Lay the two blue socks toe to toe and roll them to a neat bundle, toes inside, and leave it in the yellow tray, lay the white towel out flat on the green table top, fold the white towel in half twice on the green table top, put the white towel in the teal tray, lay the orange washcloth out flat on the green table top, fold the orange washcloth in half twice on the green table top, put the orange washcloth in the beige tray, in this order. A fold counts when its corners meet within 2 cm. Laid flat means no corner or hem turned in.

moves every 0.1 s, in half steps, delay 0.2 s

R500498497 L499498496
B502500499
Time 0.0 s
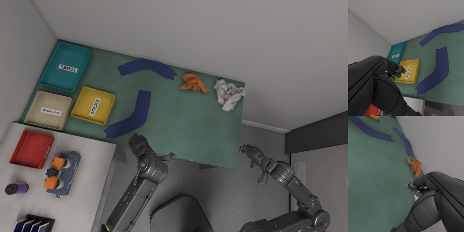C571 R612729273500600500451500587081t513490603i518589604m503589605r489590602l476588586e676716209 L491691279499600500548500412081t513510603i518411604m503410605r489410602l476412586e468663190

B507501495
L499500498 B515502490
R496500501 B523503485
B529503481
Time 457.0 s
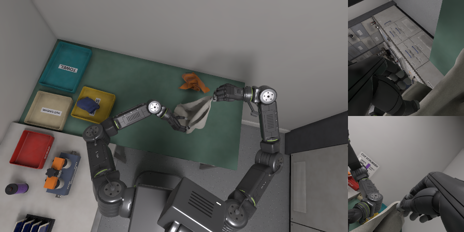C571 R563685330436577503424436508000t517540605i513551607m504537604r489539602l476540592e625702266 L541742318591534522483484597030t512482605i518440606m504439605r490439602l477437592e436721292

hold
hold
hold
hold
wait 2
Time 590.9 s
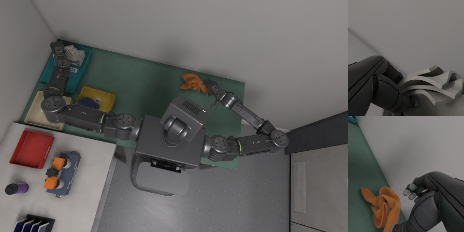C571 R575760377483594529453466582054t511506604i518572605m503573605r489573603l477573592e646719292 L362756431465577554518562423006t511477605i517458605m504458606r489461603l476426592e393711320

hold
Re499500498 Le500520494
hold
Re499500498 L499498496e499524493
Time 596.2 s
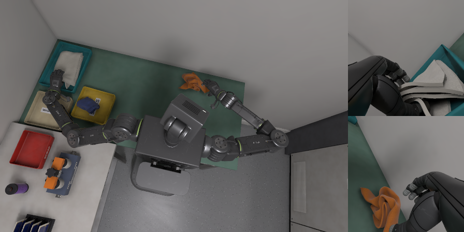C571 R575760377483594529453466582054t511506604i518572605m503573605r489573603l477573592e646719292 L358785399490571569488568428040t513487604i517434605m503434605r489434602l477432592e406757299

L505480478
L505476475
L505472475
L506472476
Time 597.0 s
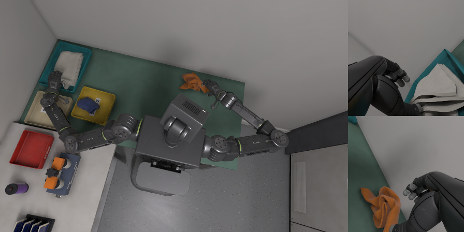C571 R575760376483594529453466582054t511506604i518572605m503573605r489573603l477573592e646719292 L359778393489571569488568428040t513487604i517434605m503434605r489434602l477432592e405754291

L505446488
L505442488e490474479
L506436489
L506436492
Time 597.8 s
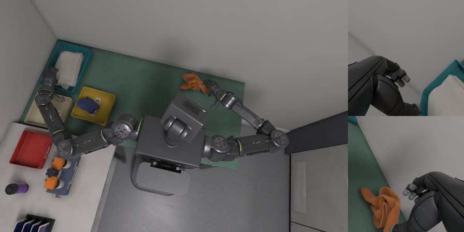C571 R575760376483594529453466582054t511506604i518572605m503573605r489573603l477573592e646719292 L360762390489571569488568428040t513487604i517434605m503434605r489434602l477432592e402745283

L502498499
hold
hold
hold
L500500497
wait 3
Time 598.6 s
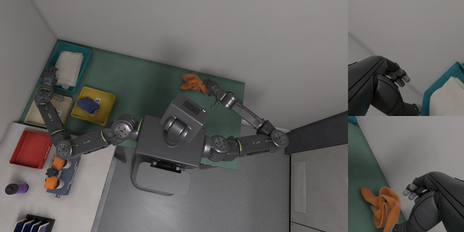C571 R575760376483594529453466582054t511506604i518572605m503573605r489573603l477573592e646719292 L360761390490571569488568428040t513487604i517434605m503434605r489434602l477432592e402744283

L508478522500498500500
L515458545500496500500
L524446564500494500500
L530446569500492500500
L536448569500492500500
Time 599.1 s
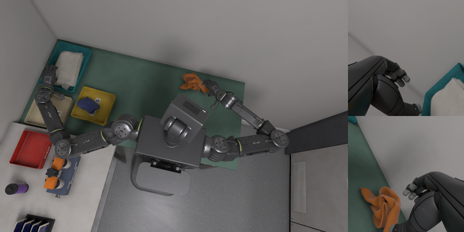C571 R575760376483594529453466582054t511506604i518572605m503573605r489573603l477573592e646719292 L361758393489571569488568428040t513487604i517434605m503434605r489434602l477432592e400742284

L540452565500490500500
L544460557500490500500
L546468550497488500500
L549472545494486500500
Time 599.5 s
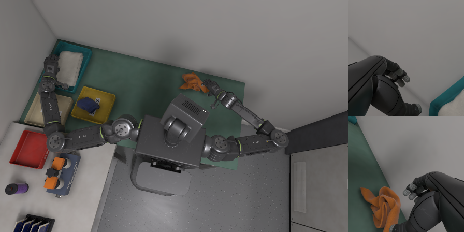C571 R575760377483594529453466582054t511506604i518572605m503573605r489573603l477573592e646719292 L366750404486572568492568427040t513487604i517434605m503434605r489434602l477432592e395731288

L556478541493486498500
L566482540492486497500
L576488540492486497500e504392563
L592490542490484498500
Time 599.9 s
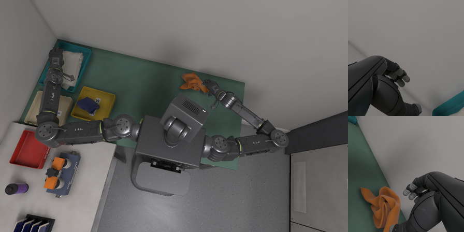C571 R575760377483594529453466582054t511506604i518572605m503573605r489573603l477573592e646719292 L372745411481573565498566425040t513487604i517434605m503434605r489434602l477432592e391712294

L607492545487482498500
L622492543486480496500
L621496536486480496500
L586500521
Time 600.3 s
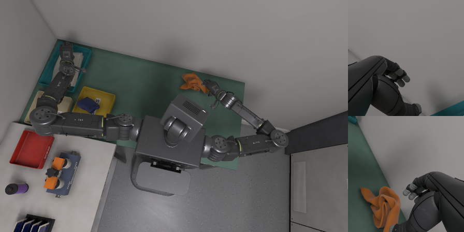C571 R575760377484594529453466582054t511506604i518572605m503573605r489573603l477573592e646719292 L386742419477576561505563423040t513487604i517434605m503434605r489434602l477432592e392696304

hold
L518500500497498500500
hold
hold
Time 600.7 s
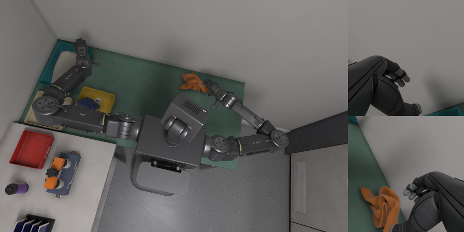C571 R576760377483594529453466582054t511506604i518572605m503573605r489573603l477573592e646719292 L401742423473580554513558420040t513487604i517434605m503434605r489434602l477432592e393695313

hold
Lt510512500i500498500m500491500r500490500l501499500
Lt509513501m500489501r501489500l501490498
Lt509517499m500489501r500489500l500490498
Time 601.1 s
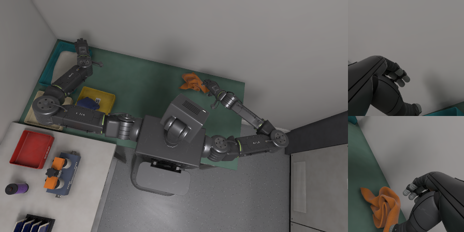C571 R575760377483594529453466582054t511506604i518572605m503573605r489573603l477573592e646719292 L401742423473580553513558420041t513487604i517434605m503434605r489434602l477432592e393695313

Lt509516497m500489500r499489499l498491497
Lt509516495m500488499r498489498l497491497
Lt509514495m500488499r499489498l497491496
Lt508512494m500488498r499489497l497492496
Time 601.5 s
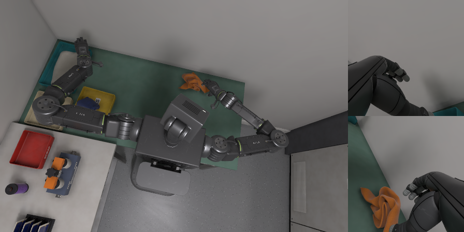C571 R575760376483594529453466582054t511506604i518572605m503573605r489573603l477573592e646719292 L401742423473580553513558420069t526508603i517432605m503419606r489419602l477421590e393695313

Lt508507495m500488497r499489497
Lt511503495m500489496r499489496
Lt510501496m500489496r499489495
Lt507500498m500489495r499490495
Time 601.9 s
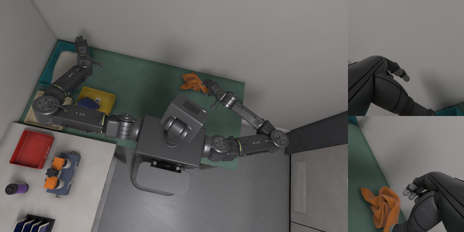C571 R575760377483594529453466582054t511506604i518572605m503573605r489573603l477573592e646719292 L401742423473580553513558420081t537521597i517432605m503404603r488404598l474414587e393695313

Lt504500499m500490495r499492495l499496498
Lt505500498m500492496r500494497
Lt509500496r500495498
L498500494500498500500t510500495m500496499r500497498l499497498
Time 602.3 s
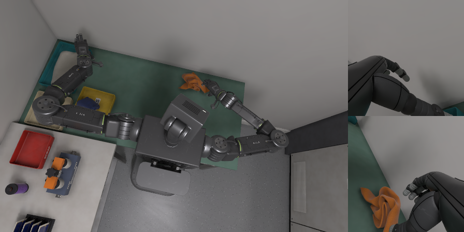C571 R575760377483594529453466582054t511506604i518572605m503573605r489573603l477573592e646719292 L401742423473580553513558420081t546521594i517432605m503391598r486392592l474413586e393695313

L482506479497492497500t509499495r500496498l499497498
L466514461495482494500t510499495m501497499r500496497l499497498
L453520445493476492500t508499495m501496498l499497498
L448526437492472491500t507499496m500496498r500497498l499497497
